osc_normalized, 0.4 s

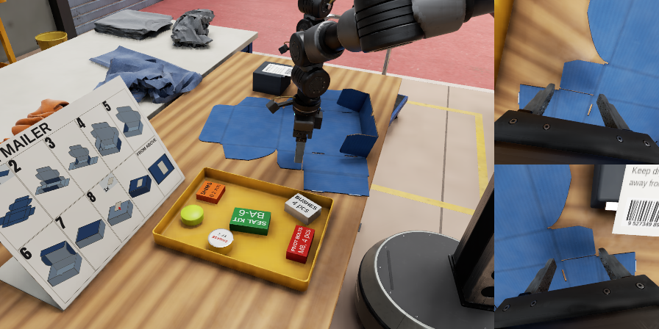R 582 -193 48, 3 5 -100, 7 -100 -5, 80. L 562 159 50, 5 -5 -100, 6 -100 6, 80. Base. Camera 526 1025 635, 16 -78 -60, -98 -20 0

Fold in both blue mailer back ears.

[0.033, -0.023, 0.007, 0.000, 0.000, 0.000, -0.45, 0.019, 0.015, 0.003, -0.014, -0.004, -0.001, -0.45, 0.000, 0.000, 0.000]
